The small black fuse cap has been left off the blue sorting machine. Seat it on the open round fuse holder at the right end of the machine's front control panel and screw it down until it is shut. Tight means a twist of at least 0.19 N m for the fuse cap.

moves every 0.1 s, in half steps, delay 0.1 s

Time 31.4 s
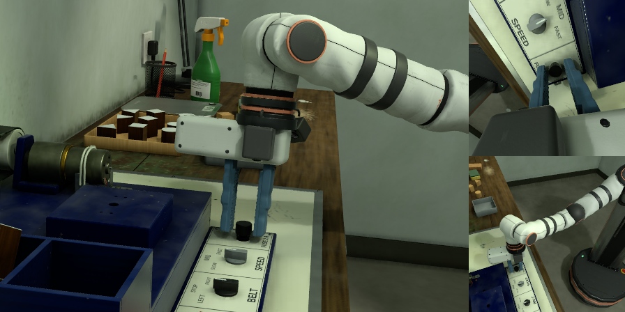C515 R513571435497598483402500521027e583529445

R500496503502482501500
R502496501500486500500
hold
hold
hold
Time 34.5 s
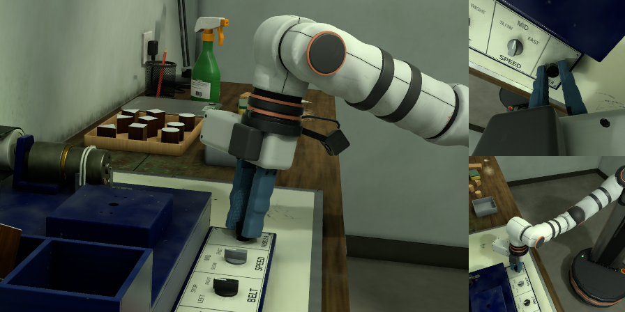C515 R511571434486598490441500581019e585535445

R501500498501538498500
R501500498500538497500
R500500497498540499500
R500500497500540500505
R501500498500538500500
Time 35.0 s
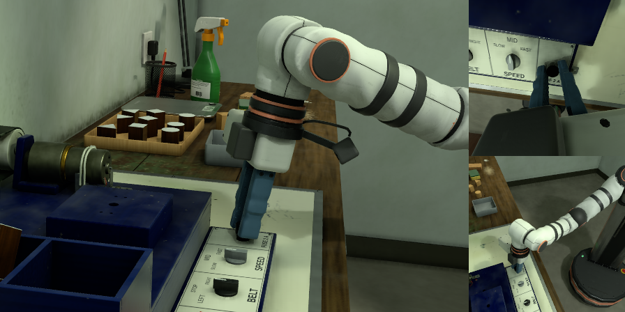C515 R511571433484599495470500595019e585535443

R501500498500538500500
R501500498500538500500
R498500499500538500500
R498500499498540499500
R500500500498540499500
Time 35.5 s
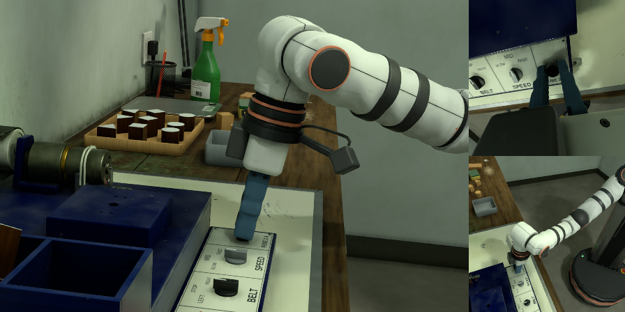C515 R510571433483598502509500600019e585534439

R500500500500538500500
R500500500500538500500
R500500500500540500500
R500500500500540500500
R500500500498538499500
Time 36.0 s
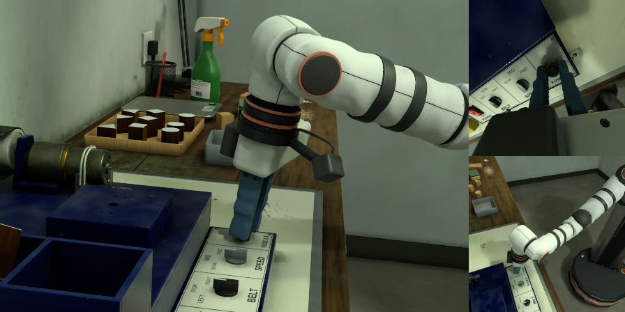C515 R509571434485598508545500589018e584531435

R500500500497536500500
R500500500499532502500
R502500501500524500500
R502500501500518500500
R503500500500512500500
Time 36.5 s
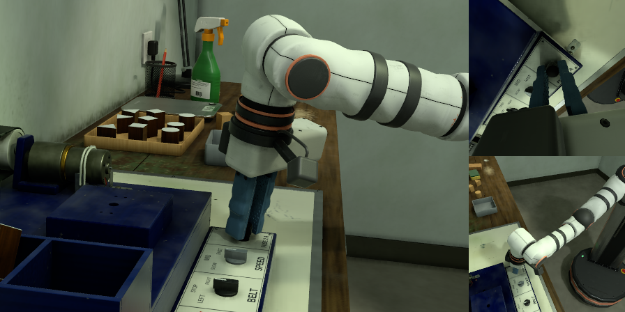C515 R509571434488599512570500572018e583526432

hold
hold
R503500500500502500490
hold
hold
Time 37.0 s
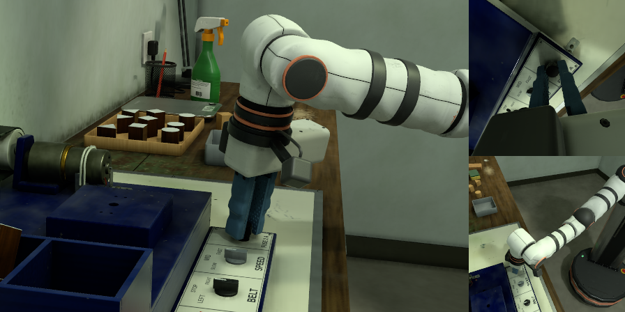C515 R509571434488598513573500568018e582525432

hold
hold
R501500498500506500500
R501500498500510500500
R501500498500512500500
R500498500500514500500
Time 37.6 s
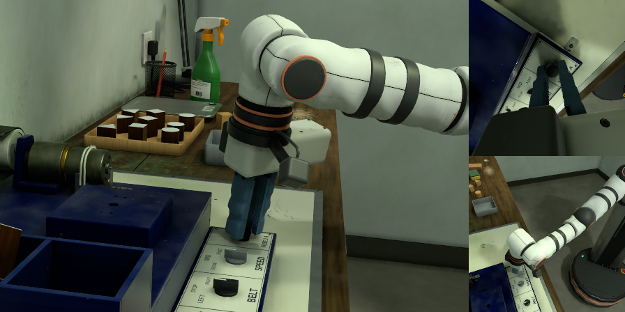C515 R509571434489598513576500565018e582524431

R500498500500514500500
R500498500500512500500
hold
R501498498
hold
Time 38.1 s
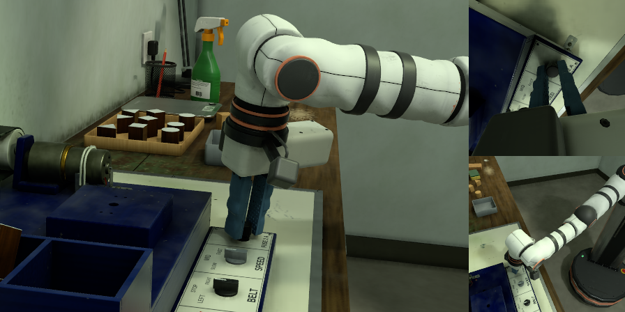C515 R508571435491599514581499558018e581520430

hold
R501498498499508502500
R501498498498514503500
R501498498499514502500
R501498498499512502500
R501498498498510503500
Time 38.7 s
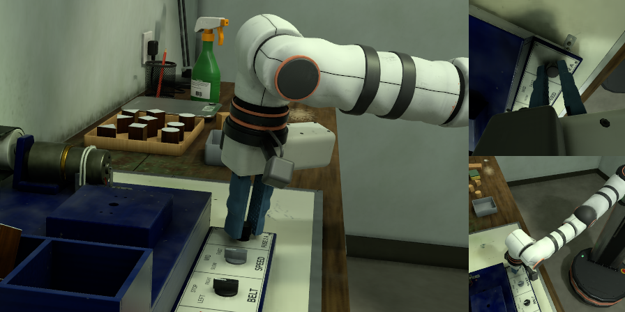C515 R508571435491599514585500553018e581520430

R501498498499508502500
R501498498499506502500
hold
hold
R501498498499504502515
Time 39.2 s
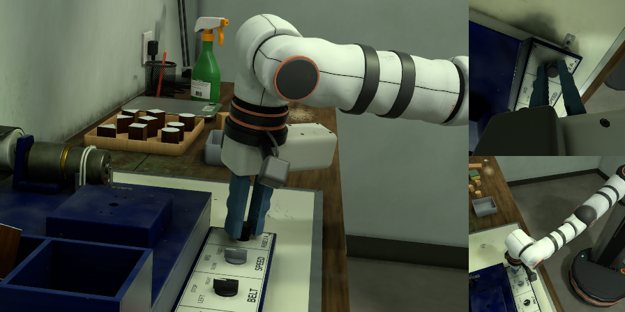C515 R508571435491599514587501550018e581520430

R501498498499504502512
hold
hold
hold
hold
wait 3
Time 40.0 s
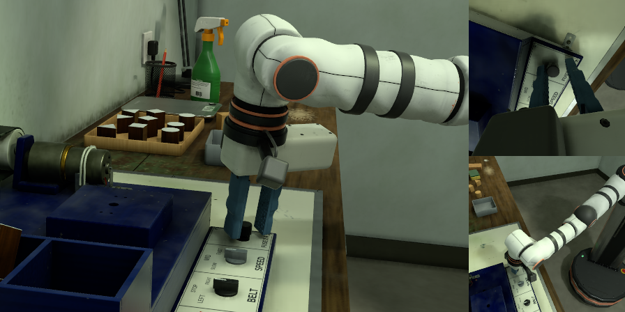C515 R508571435491599514587501549030e581520430

R504498501
hold
hold
R503496500
R503494500
